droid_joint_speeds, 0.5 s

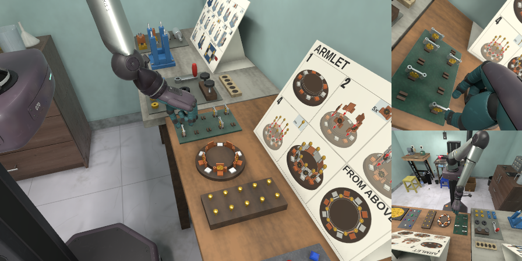R joints -46 60 -23 125 12 -31 33, 441 107 56, 1 -2 -100, 99 -11 1, 11, tips 15 29 125, 15 65 126, 6 44 74, -10 40 66, -22 40 59. Torso joints 808. Base. Camera 357 -486 525, 15 75 -64, 97 -24 -7

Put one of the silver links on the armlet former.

[0.02, 0.00, 0.02, 0.01, -0.05, -0.03, -0.03, 0.89, 0.000, 0.000, 0.000, 0.000, 0.000, 0.000, 0.000, 0.000, 0.000, 0.000, 0.000, 0.000, 0.000, 0.000, 0.000, 0.000, 0.000, 0.000, 0.000]
